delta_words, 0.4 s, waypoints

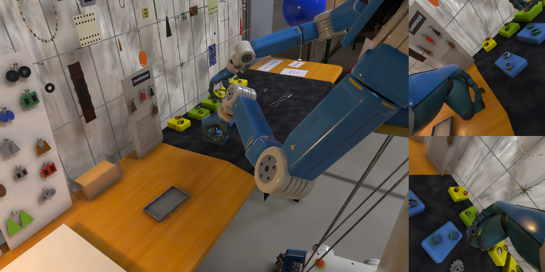R 29 558 1163, 1 100 0, -95 1 33, 25, tips 15 27 124, 21 67 125, 4 66 125. L -4 576 856, 0 100 0, 87 0 -50, 0, tips 18 -36 106, 19 -53 108, 7 -45 62. Base. Camera 659, -4 54 84, 100 7 0

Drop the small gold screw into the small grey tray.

R near 1 close 15t501509498i500493498m500497499 L near 1t501494498i501506496m500500500 B517602501
